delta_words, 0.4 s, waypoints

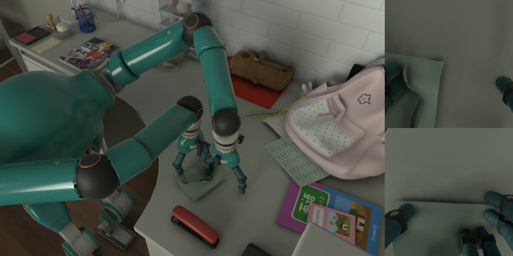R -8 798 599, 1 100 0, 70 -1 72, 80, tips 0 -49 146, 12 48 147, -12 48 147. L 97 806 546, 6 100 -6, 73 -8 -68, 108, tips 0 64 146, 12 -63 147, -12 -60 147. Camera 829, 0 73 69, 100 1 0

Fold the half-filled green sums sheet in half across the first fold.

R right 6 down 11 near 8 tipaway 0 open 1t500500499i500501500m500499500 L right 1 down 7 away 2 tipnear 1 tipright 2 open 1t500500500i500501499m500499501
